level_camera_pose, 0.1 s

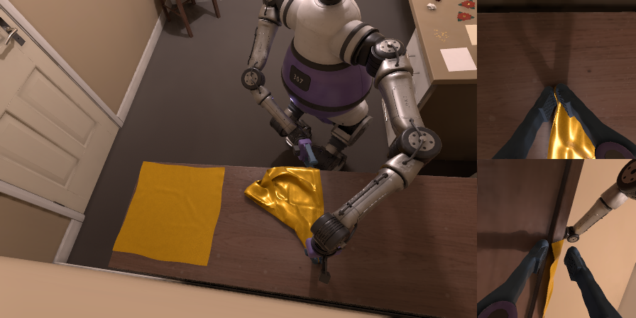R 133 910 445, 16 -37 -91, 6 -92 39, 27. L 101 866 108, -6 98 -16, -99 -8 -10, 1. Camera 1688, -15 87 48, 99 17 0
R533728361516463409506408539027 L525716277494598484401492490001

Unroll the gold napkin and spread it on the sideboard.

R533727361516463409506408539012 L525716277494598484401492490000
